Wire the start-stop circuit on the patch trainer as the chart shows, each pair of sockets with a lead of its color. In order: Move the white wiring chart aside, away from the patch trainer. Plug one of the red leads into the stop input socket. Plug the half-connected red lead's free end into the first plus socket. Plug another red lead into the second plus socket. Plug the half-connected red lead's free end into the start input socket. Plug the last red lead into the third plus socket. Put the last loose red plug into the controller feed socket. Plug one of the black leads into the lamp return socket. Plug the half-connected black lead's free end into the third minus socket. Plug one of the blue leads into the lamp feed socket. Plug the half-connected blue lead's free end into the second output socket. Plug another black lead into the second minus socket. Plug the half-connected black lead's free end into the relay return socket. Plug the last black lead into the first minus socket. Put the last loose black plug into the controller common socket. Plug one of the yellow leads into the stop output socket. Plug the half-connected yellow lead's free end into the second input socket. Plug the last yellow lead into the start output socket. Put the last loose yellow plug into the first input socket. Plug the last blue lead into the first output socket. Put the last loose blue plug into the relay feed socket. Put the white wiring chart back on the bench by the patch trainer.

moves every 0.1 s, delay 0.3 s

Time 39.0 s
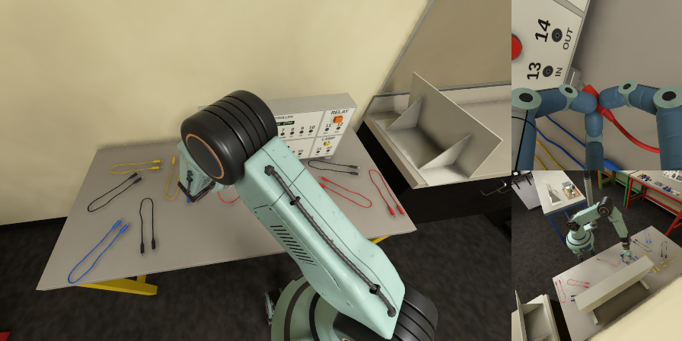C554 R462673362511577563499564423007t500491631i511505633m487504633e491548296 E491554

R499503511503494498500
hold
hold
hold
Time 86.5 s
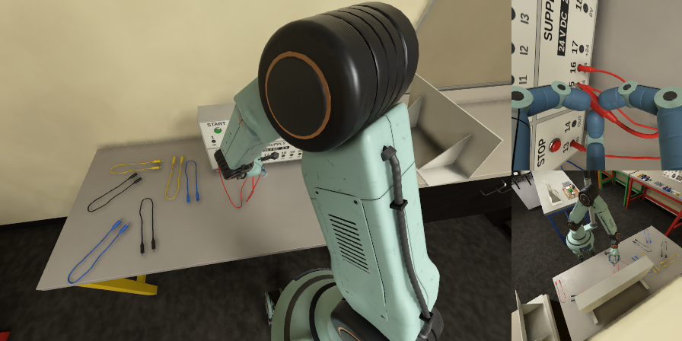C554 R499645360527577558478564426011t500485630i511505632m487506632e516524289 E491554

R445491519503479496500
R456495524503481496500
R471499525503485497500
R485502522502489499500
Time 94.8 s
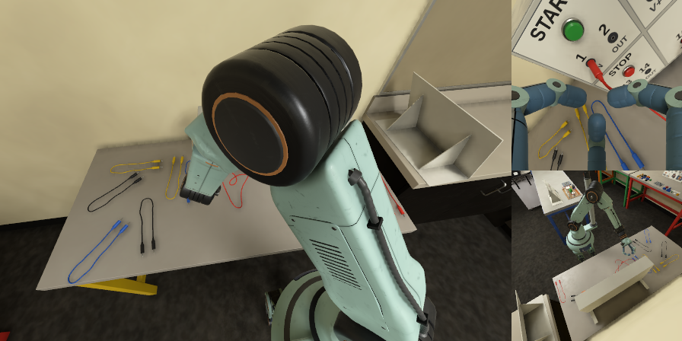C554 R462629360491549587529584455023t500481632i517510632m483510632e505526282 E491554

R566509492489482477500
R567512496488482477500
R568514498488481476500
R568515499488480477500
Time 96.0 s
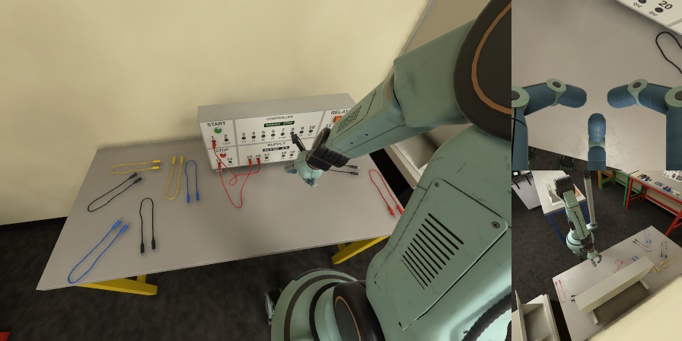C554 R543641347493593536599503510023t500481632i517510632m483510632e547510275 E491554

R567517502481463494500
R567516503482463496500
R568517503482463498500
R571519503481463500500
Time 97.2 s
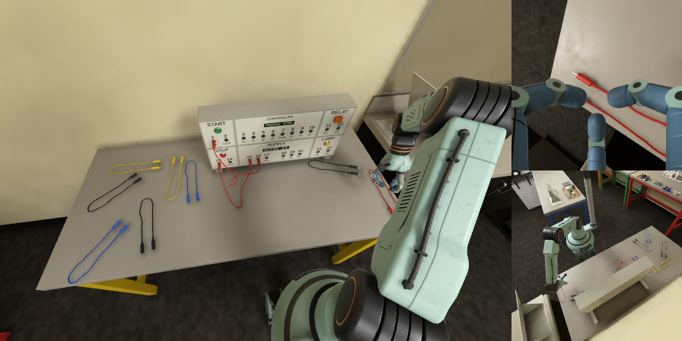C554 R632666343506588452500548588023t500481632i517510632m483510632e590553316 E491554

R499507499498498500500
R499501501
hold
hold
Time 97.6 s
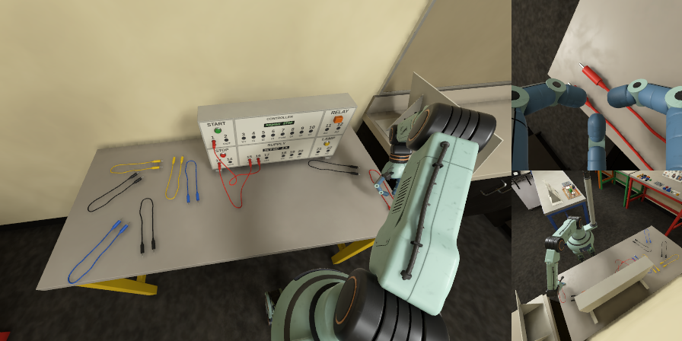C554 R638676340508582443488558581023t500481632i517510632m483510632e596569320 E491554

hold
hold
R500501501
hold
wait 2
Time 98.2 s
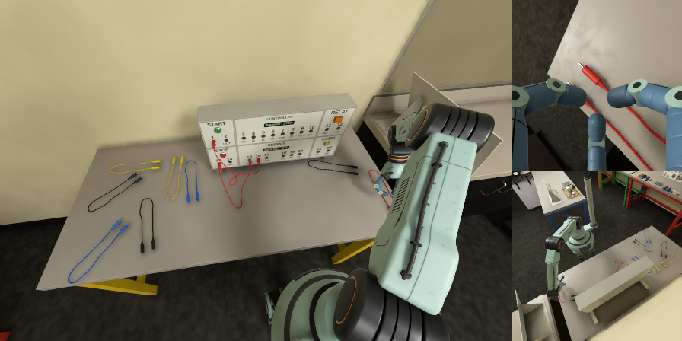C554 R638676340508582443488558581023t500481632i517510632m483510632e595569321 E491554

R504508489500497500500
R507516479500494500500
R507518478500493500500
R505518482500493500500
R504517488500493500500
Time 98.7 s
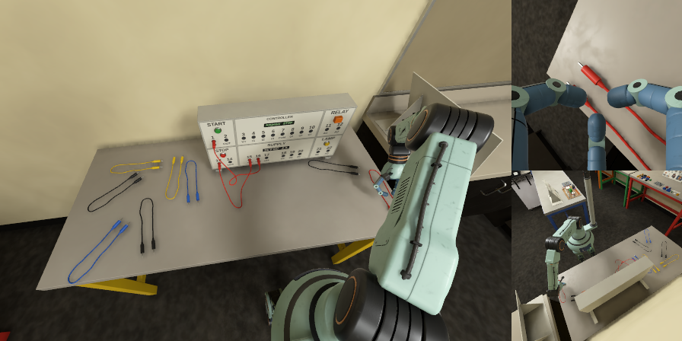C554 R639677339509582443487558581023t500481632i517510632m483510632e596569320 E491554

R502515493501494500500
R501512497501496500500
R501510499500499500500
R500506500500505500500
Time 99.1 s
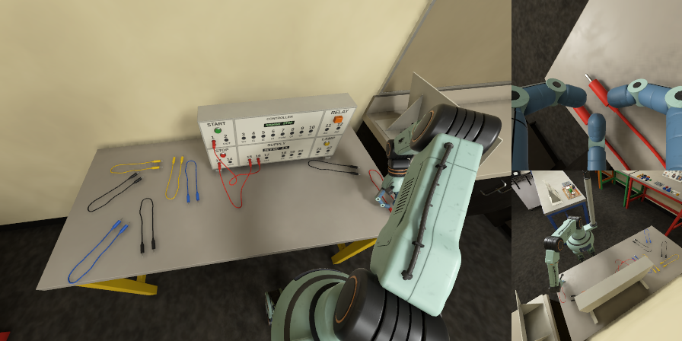C554 R641685331515582444478558579023t500481632i517510632m483510632e597569319 E491554

R500503500500509500500
R501502500500511500500
R501502499500511500500
R501503499500508500500m499501501
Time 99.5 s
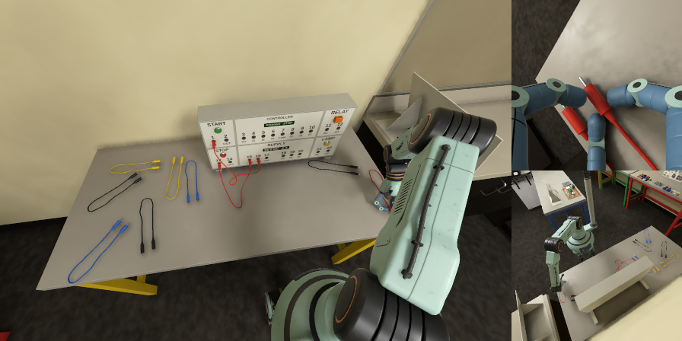C554 R642689330515582445478557579023t500481632i517510632m483510632e598572320 E491554

R501504499i500501501
Rm499501502
R500504499
Ri499503501m498502502
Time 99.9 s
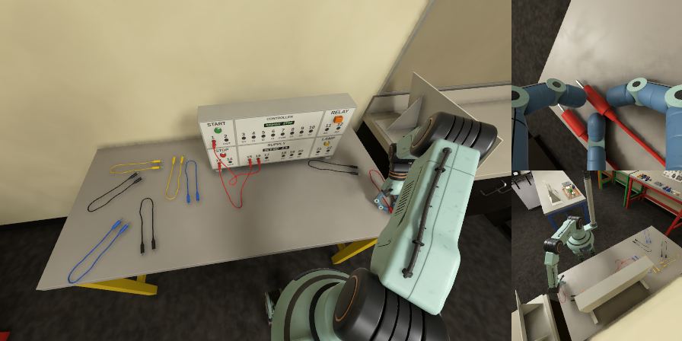C554 R642689331508582444489557582022t500481632i517509632m484509632e600574319 E491554

Rm498503502
Ri499504501
R501504498499501500500
R501504498499502500500t500505500i495500500m503500501
Rm504499500
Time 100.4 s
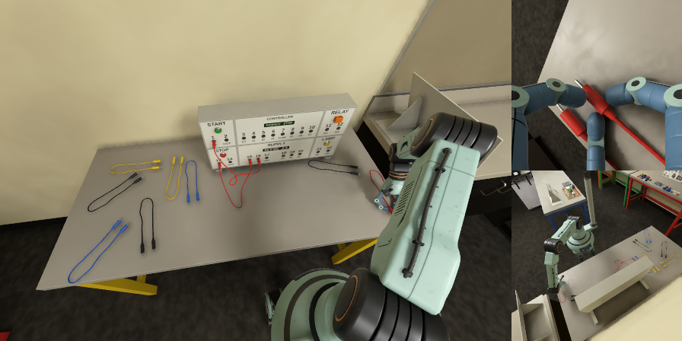C554 R642689331508583444489556582022t500480632i518508632m484508632e601574319 E491554

Ri495499500m504498500
R500504498498501501500t500504500i495499500m504499500
Rm504499501
Rt500499501i498501501m504499501
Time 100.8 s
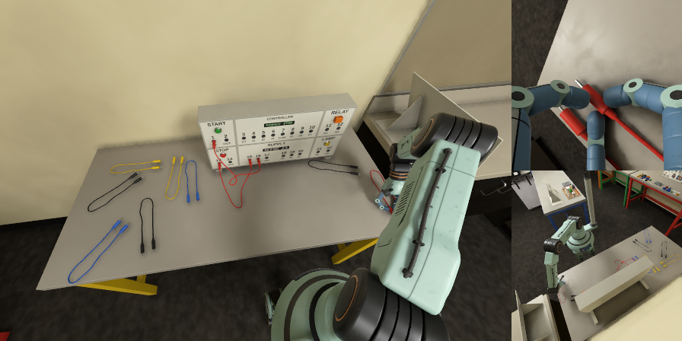C554 R642689331507583444491556582015t500485632i515507632m486507632e601574319 E491554

Rt500501499i497500498m502500499
Rt500503498i495499497m504499497
Ri495499497
R500502498
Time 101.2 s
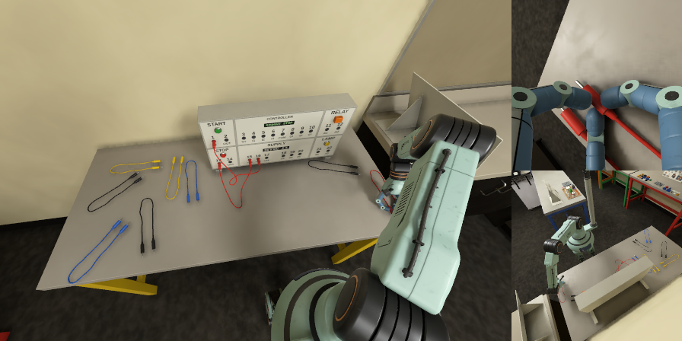C554 R642689330506582443491557582011t500486632i513506633m488505633e601575319 E491554

R500500498
R500498499t500501500
R500495500
R499491500i495499497m505499497
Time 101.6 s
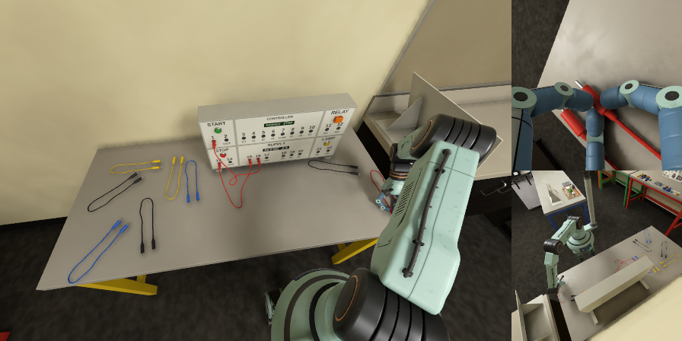C554 R642689330506582443491557581010t500488631i512505632m488505632e601575319 E491554

R499488500
R500487500
R500487500
R500492500i494499497m505500497
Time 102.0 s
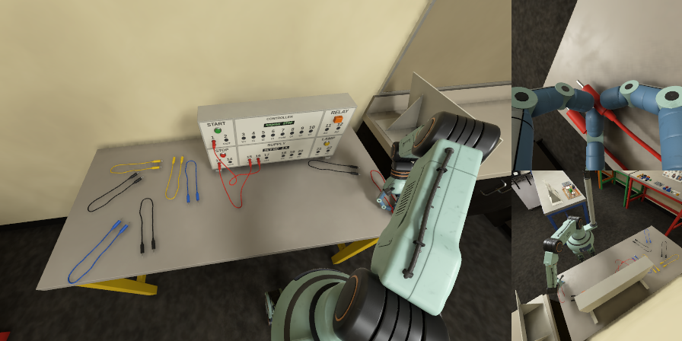C554 R642687330506582443491558581009t500488631i512506632m488505632e601573319 E491554

R500497500t500499501
hold
hold
R497490501499494499500t500501500i493498496m507499496
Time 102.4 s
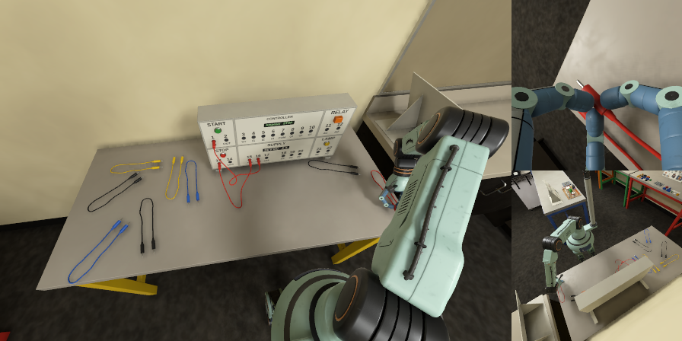C554 R642682330506582443491558581009t500488631i512506632m488505632e600569318 E491554

R493479502497487498500m508499495
R484470505495480497500
R475466507493475497500i493498495
R467466509492471498500
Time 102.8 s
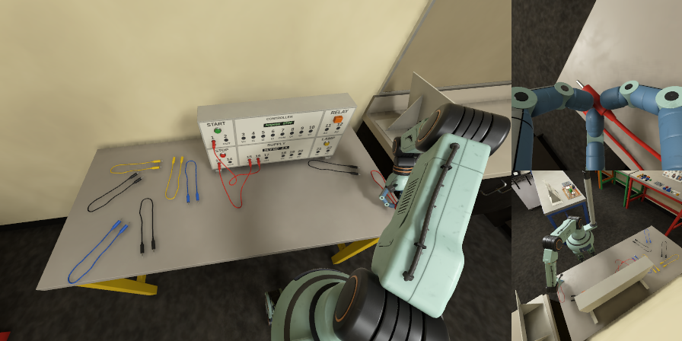C554 R641679330510581442486559580010t500488631i512506632m488505632e598568318 E491554

R462468510491468498500i492498495
R460473510491468498500
R458476510490467498500
R456480509490467499500
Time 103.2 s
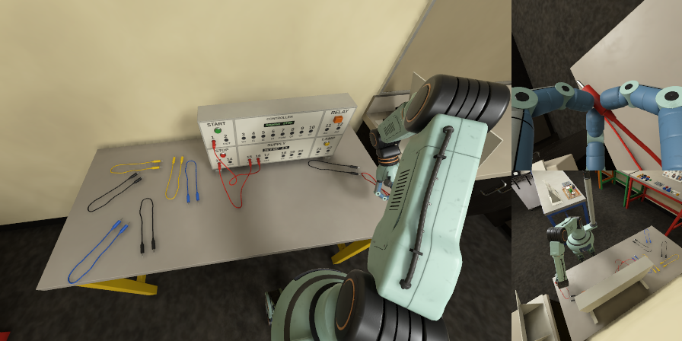C554 R630665334536575444460566563010t500488631i512506632m488505632e584554319 E491554

R456484509490468499500
R456487509490468498500
R456490510490468498500i492499495
R455493510491468499500
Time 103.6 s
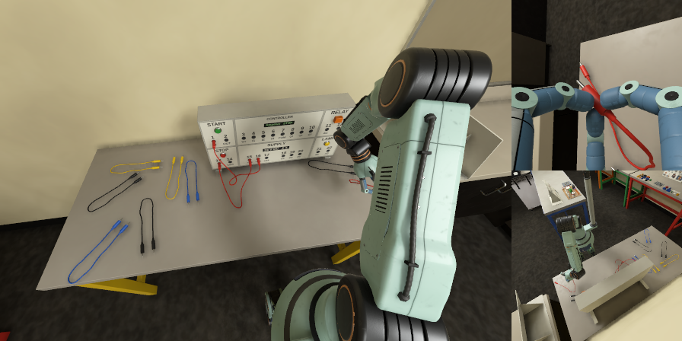C554 R612655338562567459439574527009t500488631i512506632m488505632e565542317 E491554

R454495510491468499500
R454497510491468498500m508499495
R452499511491467498500
R453502511491468498500
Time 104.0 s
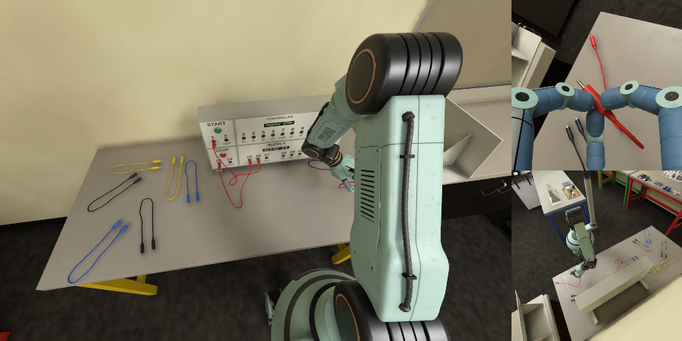C554 R594651343578561485437577486009t500488631i512506632m488505632e548536314 E491554

R451504512491467498500
R450507514492468497500
R449510515492468497500
R447514518492467497500
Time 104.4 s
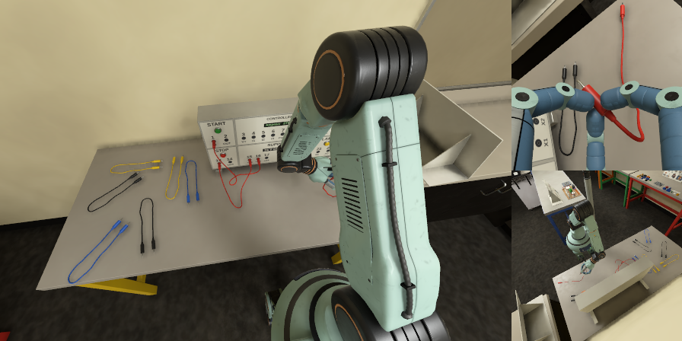C554 R573651349580558516457574448009t500488631i512506632m488505632e533534309 E491554

R445517520493467497500
R447519522494469497500
R448522524494471497500
R450525527495473498500
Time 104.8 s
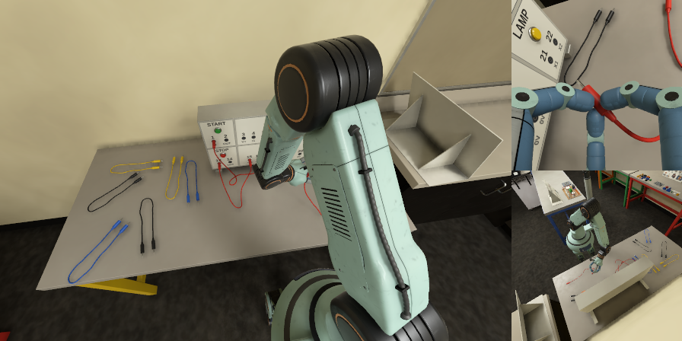C554 R550656357567558546492567426009t500488631i512506632m488505632e521535307 E491554

R455525529497474498500
R462524530498477498500t500499501
R471521528499482498500
R482516525499487499500
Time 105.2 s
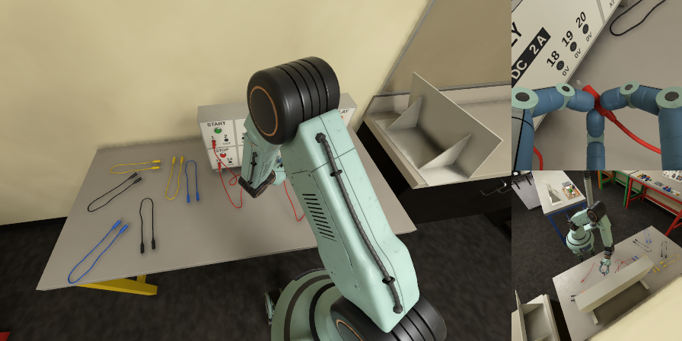C554 R527666368547560565527560425009t500488631i512506632m488505632e512543309 E491554

R491511521500491500500m508500495
R497505513
hold
hold
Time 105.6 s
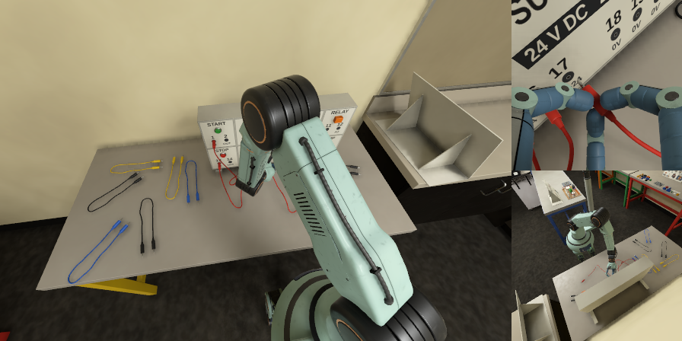C554 R515674379532560573547557433009t500488632i512506632m488505632e509552314 E491554

R501500500
hold
hold
R499502501499501499500
R497504502498502499500
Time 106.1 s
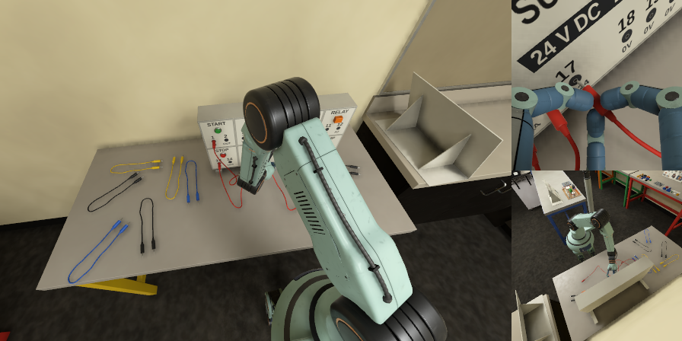C554 R515675382530560574548558434010t500488632i512506632m488506632e510553315 E491554

R497503503498502499500
R499501504
R500500504
R500500504501500500500
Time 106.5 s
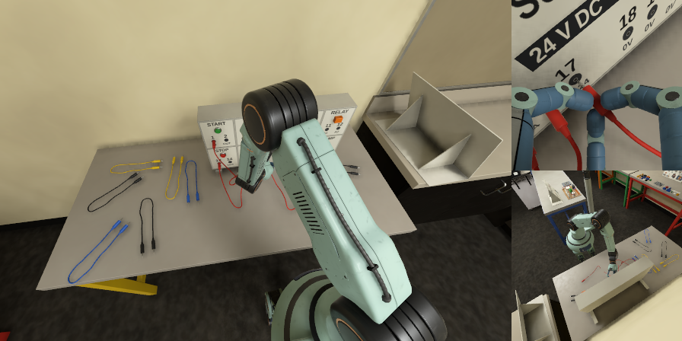C554 R514676382532561573548556432010t500488632i512506632m488506632e509554315 E491554

R500500503505496501500
R500499502510493502500
R499500501513491502500t500503498i493496496m507496496
R498500501513491502500
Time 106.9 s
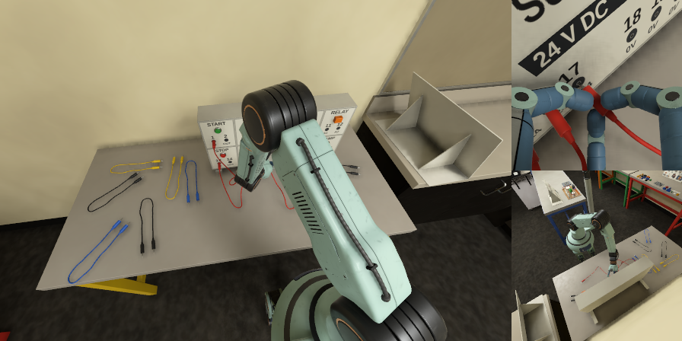C554 R514676384532560573548557433010t500488632i512506632m488507632e509555316 E491554

R498500502513491502500
R499499502512491502500
R500500502508494501500
hold
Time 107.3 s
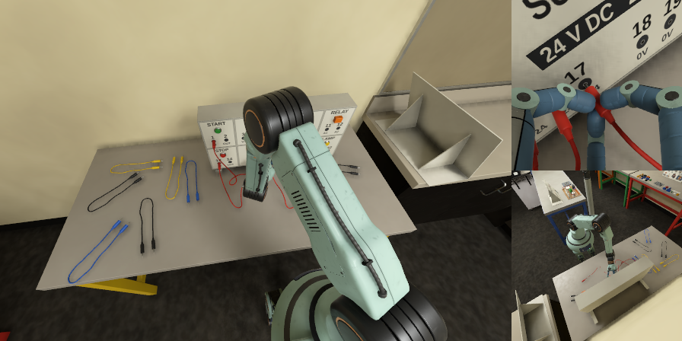C554 R513675384520547586553568450008t500490630i512505632m488506632e509559319 E491554

hold
hold
hold
hold
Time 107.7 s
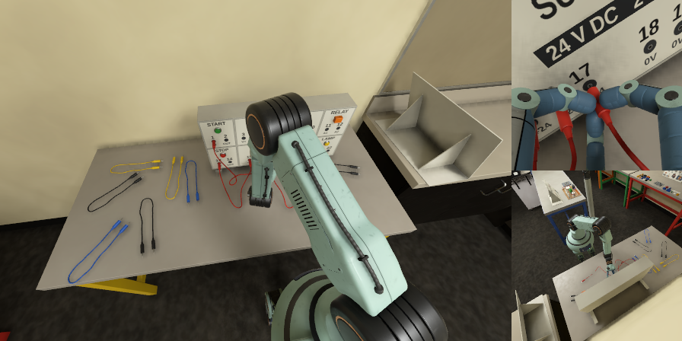C554 R513675385514539591556573460008t500490630i512505632m488505632e510564321 E491554

Rt500502499i491497495m509497495
R501501503t500506496i486494490m514494490
R500501506t500508494i482492486m518492486
R499500508t500506496i486494490m514493490
R500500505t500502499i495498497m505497497
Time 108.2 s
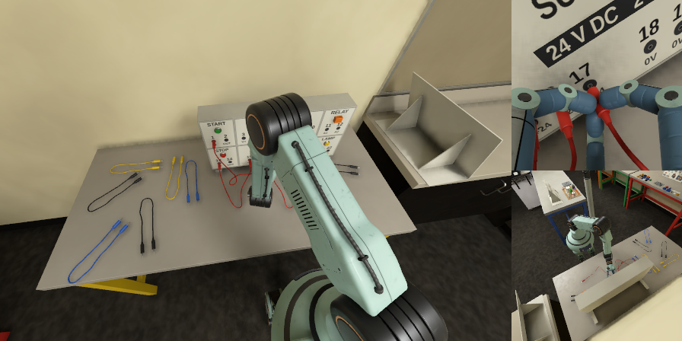C554 R513675385514539591556573460007t500491630i512505632m488505632e510564321 E491554

R501500500t500498502i501500500m499500500
R501500499t500495502i503501500m497501500
R501501498i503502500
R502502492
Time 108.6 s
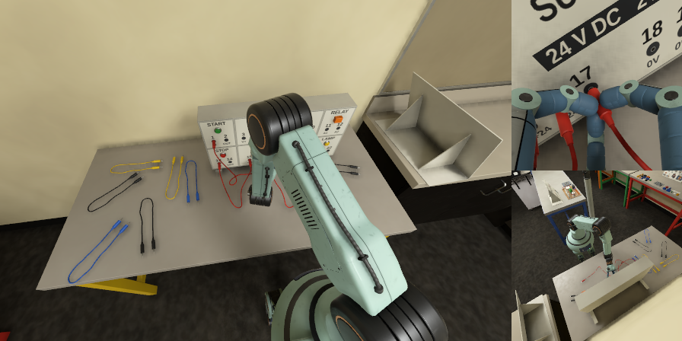C554 R513675386514539591556573460007t500492628i512505632m488506632e510564322 E491554

R503502487t500502503i495500501m504499501
R503502490i495500501m504499501
R503503495t500503502i495499500m505499500
Rt500499500i495498500m505498500
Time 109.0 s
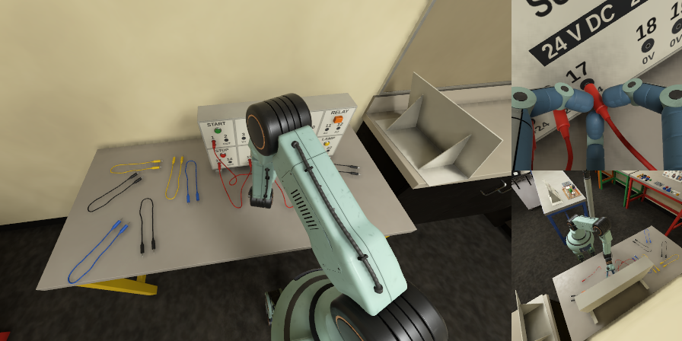C554 R514676383514539591556573460014t500488630i515506632m485506632e510564321 E491554

Ri495497500m505498500
Rt500502499i499500500m501500500
R499499503t500506496i495497495m506498495
R498498506t500507496i494497494m507497494
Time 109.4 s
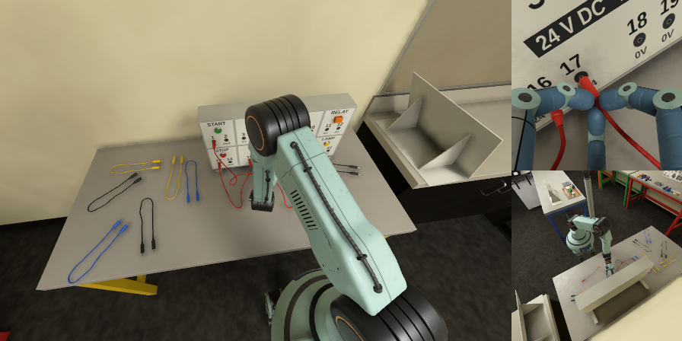C554 R515676381514539591556573460006t500488633i509505633m490505633e509565321 E491554

R498498509t500507497i493496495
R498498510t500506497i492496495m507495495
R498497511t500506497i492494494m508494494
R497498512i491493494m509493494
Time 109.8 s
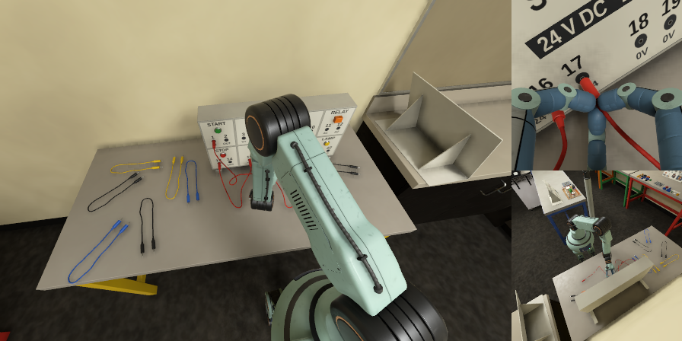C554 R514676382514539591556573460005t500490631i509506632m491506632e509565321 E491554

R497499511
R498501508t500506496i489493493m510492493
R499502507
R500502505t500507496i488492492m512492492
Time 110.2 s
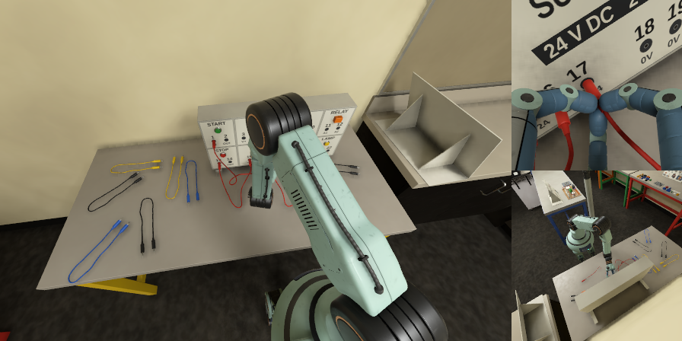C554 R514675384514539591556573460005t500492631i509506632m491507632e510564321 E491554

R500501504t500508495i487492491m512491491
R500500503
Rt500509494i486491489m514491489
hold
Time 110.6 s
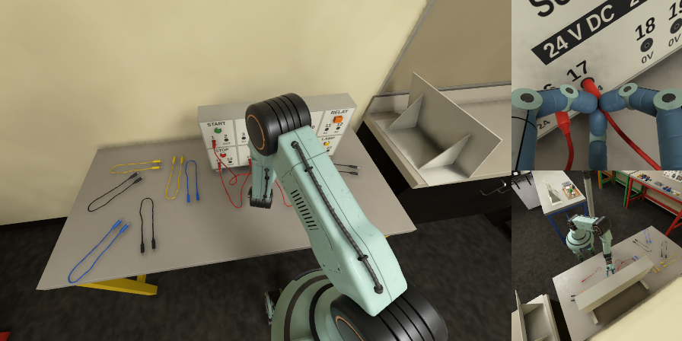C554 R514675384514539591556573460005t500492631i509506632m491507632e510564322 E491554

Rt500510493i485490488m515490488
hold
R500501502t500505496i490493492m510493492
R500501501t500496499i500499497m500499497
Rt500489502i507503500m493503500
R500500500t500489502i509505501m491504501
R500499497i509506502m491505502
